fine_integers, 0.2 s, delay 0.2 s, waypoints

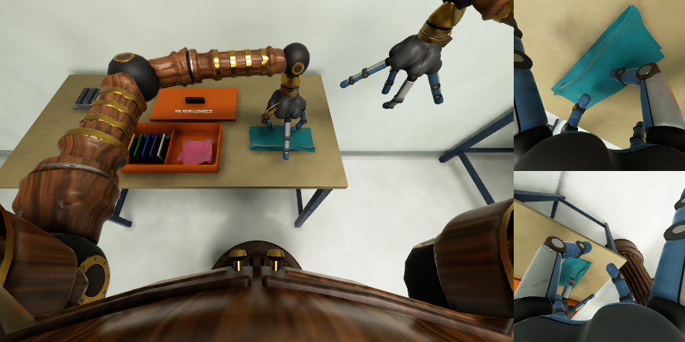R 625 -434 1088, 0 0 -100, -97 26 0, 48, tips 0 -33 179, 146 0 158, 0 34 179, -146 0 157. L 627 -107 927, 0 0 -100, 0 100 0, 60, tips 0 40 179, 146 0 157, 0 -40 179, -143 0 160. Base. Head 0 61. Camera 102 -3 1530, 48 0 -88, 0 -100 0
62493,-43380,108829,-19122,24900,1,4756,0,-3330,17857,14583,6,15778,1,3387,17860,-14637,7,15714,62717,-10729,92724,22,-31379,-4,6007,0,3984,17884,14620,-25,15740,14,-3983,17870,-14304,24,16023,0,0,0,-10,10656

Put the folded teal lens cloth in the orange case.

62521,-43399,108800,-19146,24745,-141,4783,0,-3294,17861,14639,7,15749,0,3351,17828,-14690,7,15731,63214,-11789,87030,-231,-31467,-7,6054,0,3990,17883,14647,-27,15754,14,-3978,17842,-14716,24,15613,2,-41,-1,-12,10652
